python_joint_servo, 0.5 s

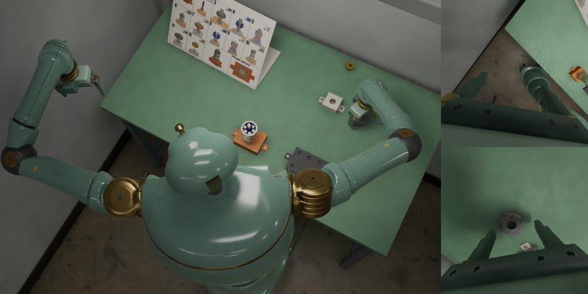R joints 66 63 -95 75 104 -69 -6, 428 -478 892, -1 0 -100, -62 78 1, 82. L joints 106 74 -82 103 153 -141 85, 394 419 1250, 0 0 -100, 0 -100 0, 110. Torso joints 449. Base. Camera -265 -117 2548, 34 8 -94, 0 -100 -9
right.servo_j([1.148, 1.107, -1.660, 1.311, 1.823, -1.206, -0.109])
right.gripper.move(0.082)
left.servo_j([1.851, 1.294, -1.431, 1.804, 2.673, -2.454, 1.492])
left.gripper.move(0.110)
torso.move(0.449)
base.move(0.000, 0.000, 0.000)

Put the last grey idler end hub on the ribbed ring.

right.servo_j([1.152, 1.086, -1.709, 1.260, 1.839, -1.152, -0.157])
left.servo_j([1.851, 1.293, -1.431, 1.803, 2.673, -2.455, 1.492])
base.move(0.000, 0.000, 0.001)
